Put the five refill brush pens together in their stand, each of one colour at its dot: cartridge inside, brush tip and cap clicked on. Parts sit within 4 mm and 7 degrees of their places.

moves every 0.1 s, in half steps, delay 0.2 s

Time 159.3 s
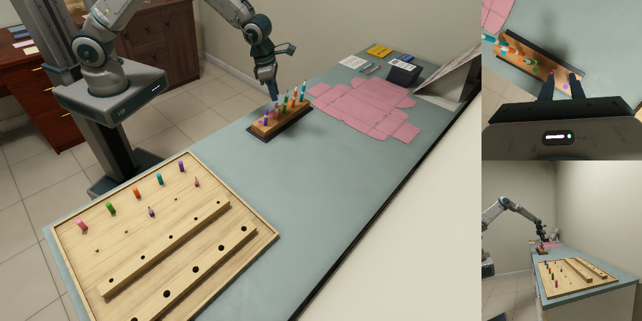C547 R527630432531595496473505404029e437532474

R428516414499524501500
R425516411500526503500
R422516414501526501500
R422514417500526500500
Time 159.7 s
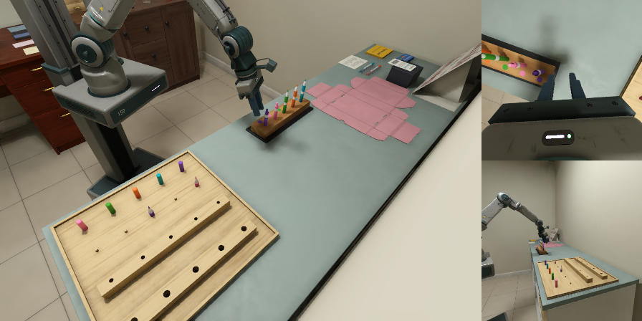C547 R509633412529595490454505411029e432527468

R425516417500526500500
R428520417500524500500e493498471
R429522416500524500500e494502470
R429520422499522501500e493502466
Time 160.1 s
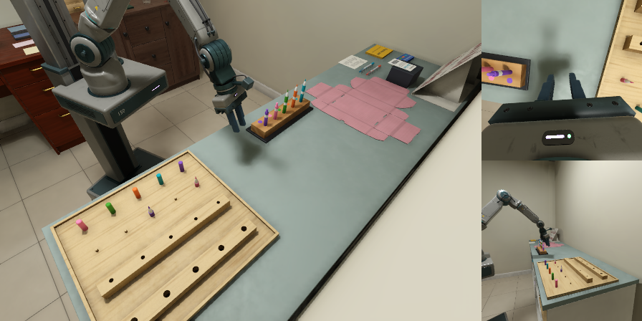C547 R494637397527595486440505420029e429525461

R427516420499522501500
R428514417500520500500
R429518416500516500500
R433526420500514500500
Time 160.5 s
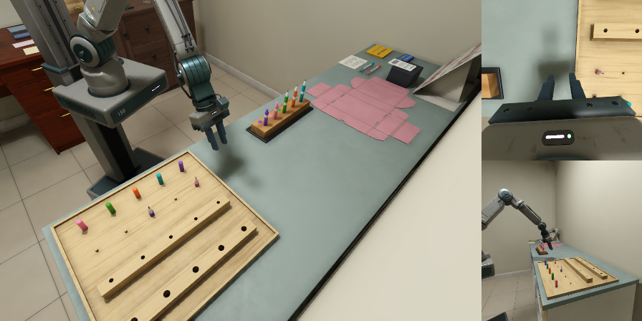C547 R478640380525595482429505430029e427526452

R444532438
R455534454500504500500
R474532472
R488526487
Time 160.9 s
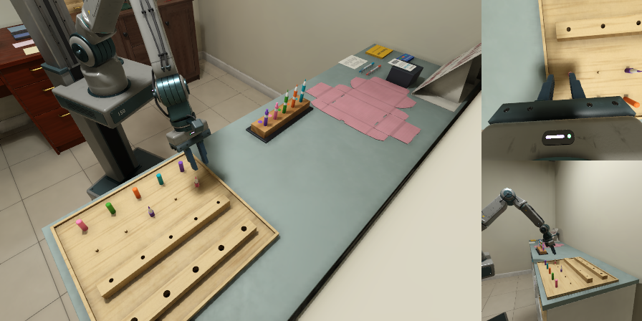C547 R466647366523595480424505435029e424528440

R497514494
hold
R500500500
hold
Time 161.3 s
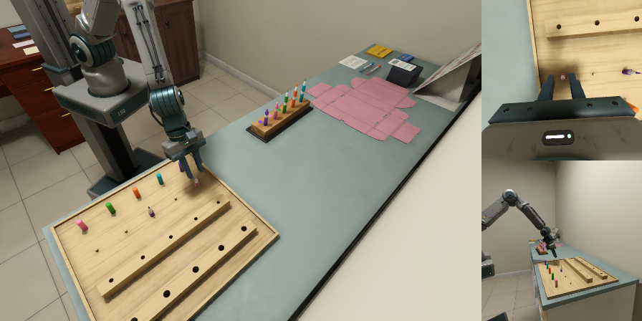C547 R464650365523595480424505435029e424529437

R500502500
R499518499
R497538497
R499552496
R500556497
R500546500
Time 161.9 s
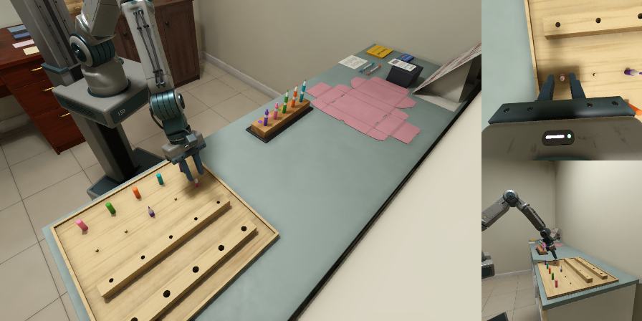C547 R464656364523595480424505435029e425533433

R499532501
R499516501
R499506501
hold
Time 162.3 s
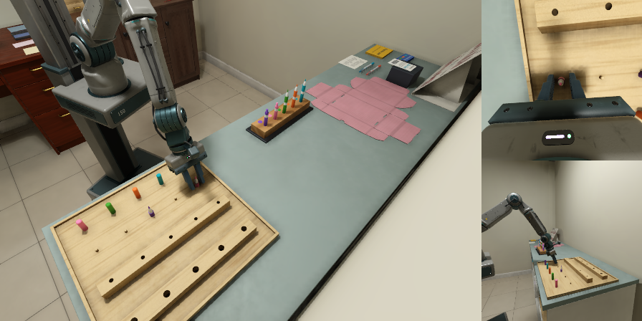C547 R464664364523595480424505435029e426536428

hold
R500502500500500500472
hold
R501502501
hold
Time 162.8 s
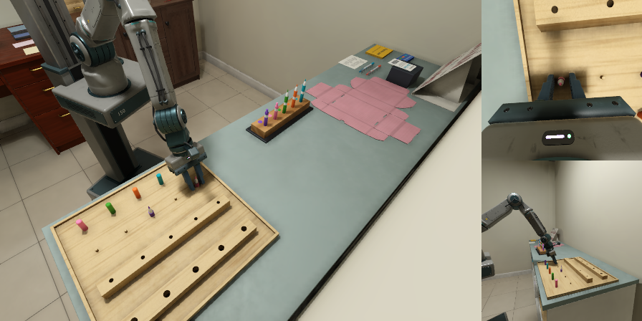C547 R464664364523595480424505435014e426536428

R500500500
R500486500
R501472499
R501474499
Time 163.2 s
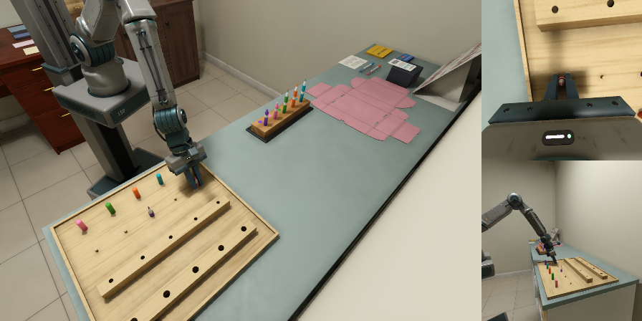C547 R464664364523595480424505435013e425536429

hold
hold
hold
R507476507e507490526
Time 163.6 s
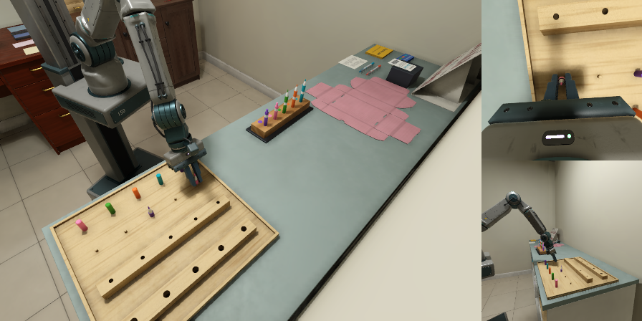C547 R464660364523595480424505435013e425534431

R516452518
R536438540500494500500
R552442561500490500500
R566450573501486501500
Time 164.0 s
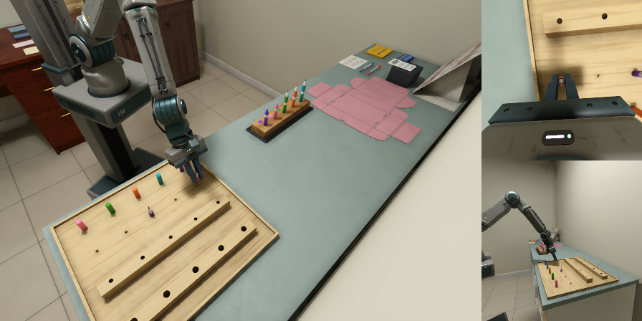C547 R468652368524595480425505434013e426530439

R572460583501482501500
R575470586500478500500
R575474586499476499500
R575476586500476500500
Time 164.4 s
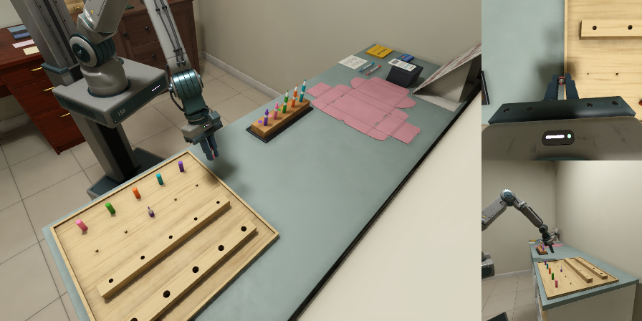C547 R481644382525595483432505427013e428527452

R575480586500474500500
R574480584500472500500e515504540
R568482584500472500500
R570484585500474500500
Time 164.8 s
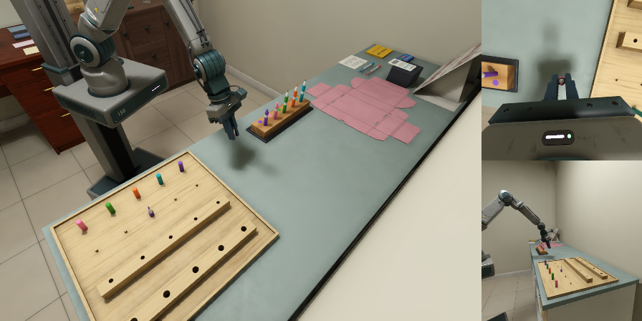C547 R500639402528595488449505414013e431527461

R574486587500474500500
R579484587501476499500
R581482586501478499500
R578482586500480500500
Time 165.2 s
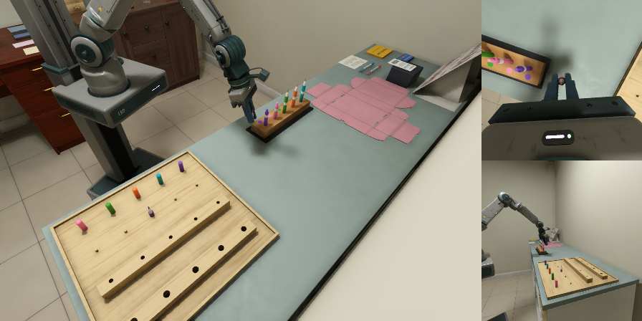C547 R514636417530595493464504407013e435529468

R575484586500482500500
R564494574500488500500
R550506558501492499500
R532514536
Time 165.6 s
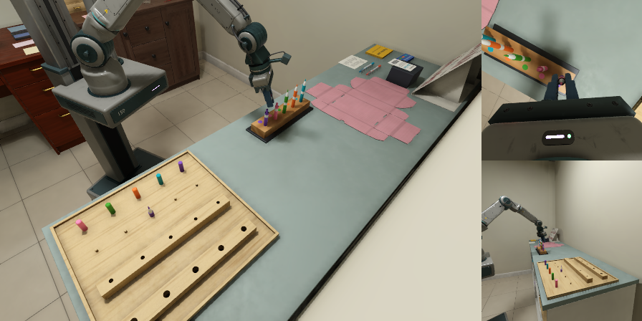C547 R531632435530595498478505403013e440535474

R516516518
R505512506
hold
hold
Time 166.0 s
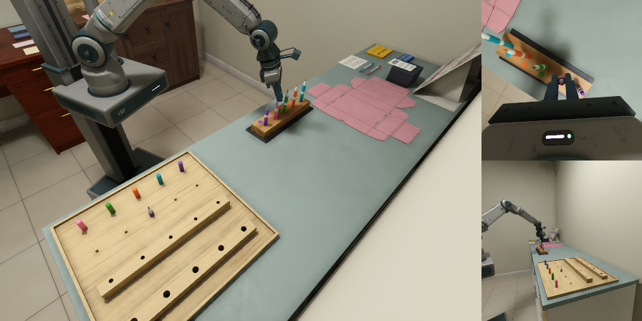C547 R537635442531595499480505402013e443539476

hold
hold
R493508501e499502511
R487516501e499500511
R490520504e500502506
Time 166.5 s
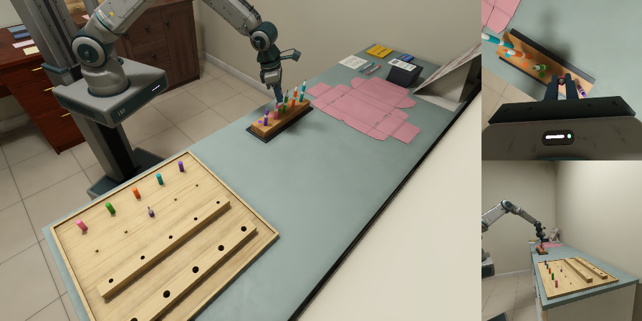C547 R537636442531595499480506402013e443539477

R497518503e503504500
R500512500499500501500e503504500
R500504500
hold
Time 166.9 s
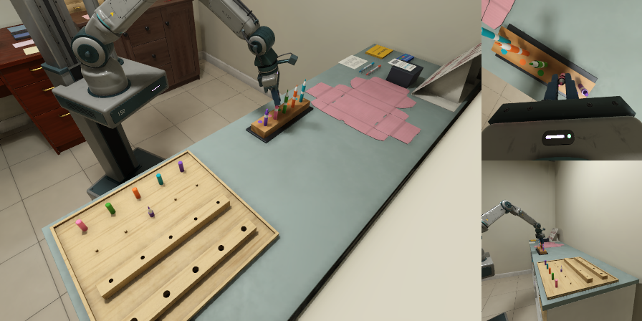C547 R536639443531595499480505402013e444539477

hold
R501508499
R501514499
R500516500
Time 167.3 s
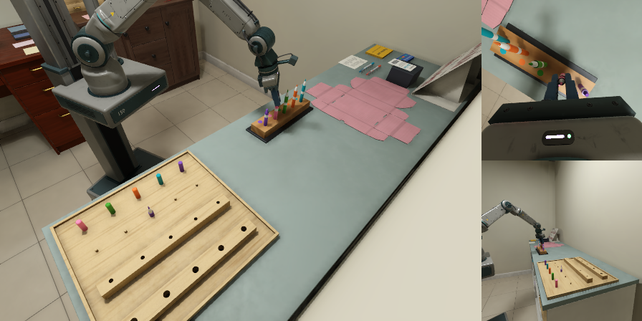C547 R536640443530595498480505402013e444540477

R500514503
R499512501
R499510501
R499502501
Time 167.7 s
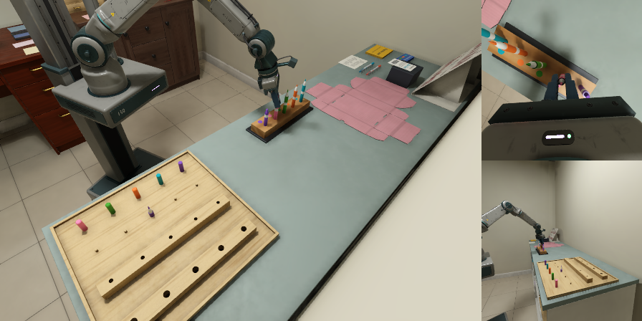C547 R536642443531595498480505402013e444540477

R499492501
hold
R500492500
hold
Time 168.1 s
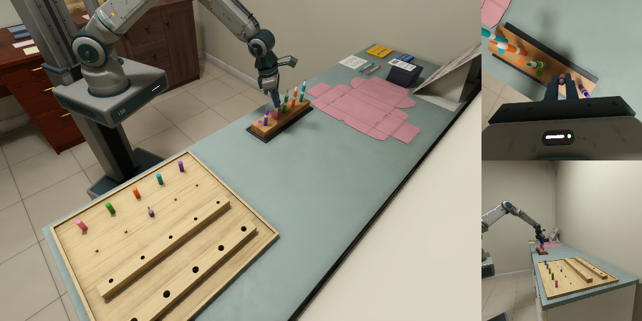C547 R536641443530595498480505402013e444540477

hold
R497504500
R497508500
hold
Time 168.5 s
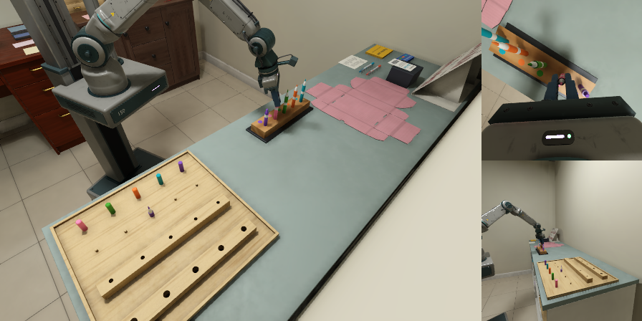C547 R536641443531595498480505402013e444540477

R500504500500500500516
hold
hold
hold
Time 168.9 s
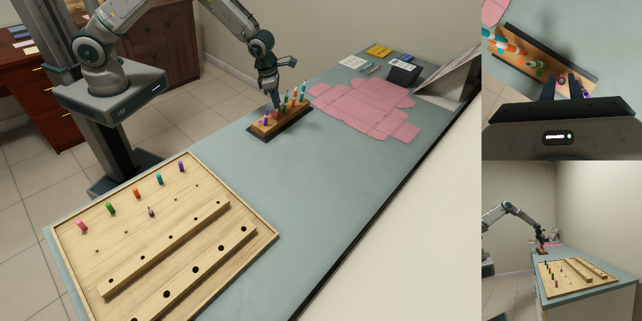C547 R536642443531595498480505402029e444540477

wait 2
R500476500
R503454500
R501438499
R496440493
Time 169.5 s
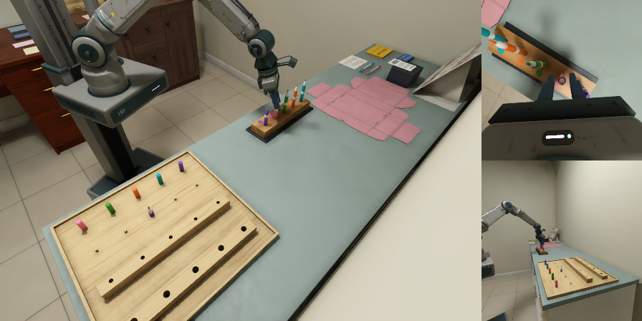C547 R536637443531595498480505402029e443538477

R480454478500502500500
R461472460500504500500
R442492439500510500500
R430504423500514500500
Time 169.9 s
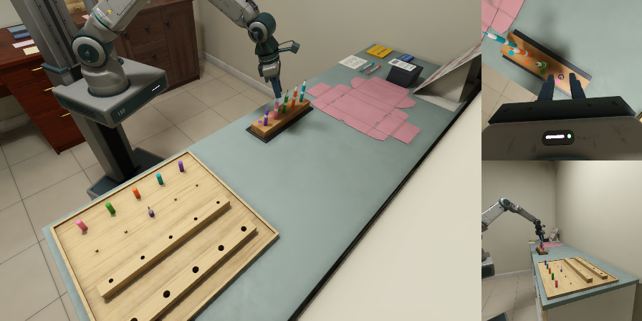C547 R533628440531595498479504402029e438532476

R423510416500518500500e471474475
R422512414501520501500e474478475
R421512415501522501500e476480473
R423512416500522500500
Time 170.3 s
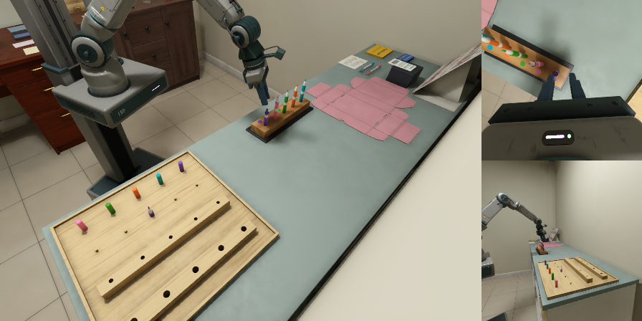C547 R516629422530595494467505406029e431526470

R426514416500524500500
R430516415500526500500
R426516413499528501500
R422514414499528501500
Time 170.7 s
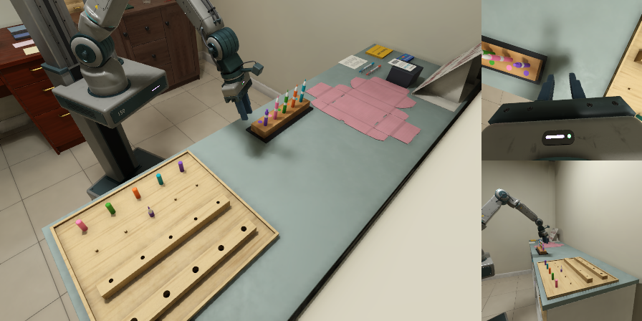C547 R501632406529595490453505412029e427523463

R423512416500528500500
R426512419500528500500
R426514416500528500500
R425514414500526500500e499508466
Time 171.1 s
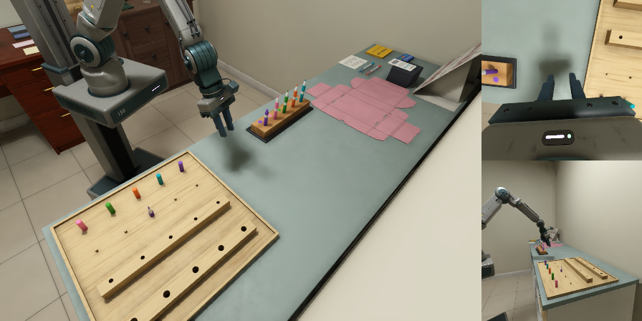C547 R482635387526595484434505425029e424522456

R423514413500526500500e499510463
R425510414499526501500
R425510417500524500500
R423514418500522500500
